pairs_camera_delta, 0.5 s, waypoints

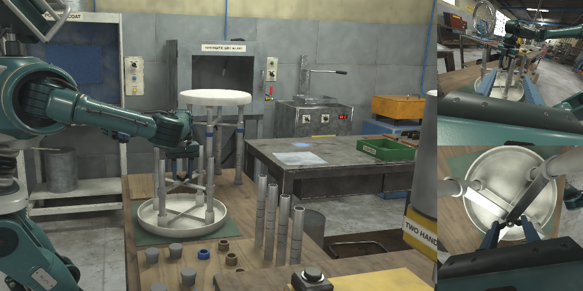R -128 109 1384, -2 97 25, -95 5 -31, 45. L -331 -38 1553, 68 20 -70, -73 16 -67, 56. Base. Camera 607, 2 -97 -25

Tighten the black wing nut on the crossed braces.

R: position x=+0 y=+1 z=-1 grip=+10 | L: position x=+0 y=+0 z=+0 | base forward=+0 left=+0 turn_left=+0.0
